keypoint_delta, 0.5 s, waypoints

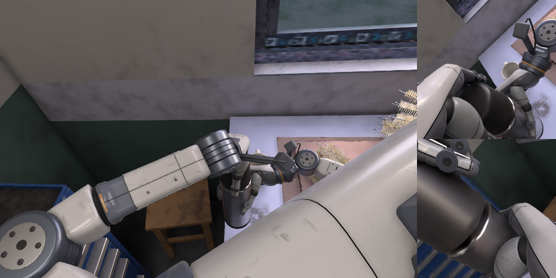R -9 622 343, -65 21 -73, -72 12 68, 54, tips -2 5 123, 22 72 124, 4 75 125, -12 83 122, -27 92 108. L 19 514 354, 0 100 1, -22 1 -98, 96, tips 15 11 123, 21 -106 124, 4 -104 125, -12 -105 122, -28 -103 103. Camera 830, -7 74 66, 100 10 0

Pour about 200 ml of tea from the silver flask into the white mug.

R486499511533502491540500453t506541497i499479495m500487495r500495499l502491502 L497500497428500552573501450t500501501i500500500m500500500l500500500
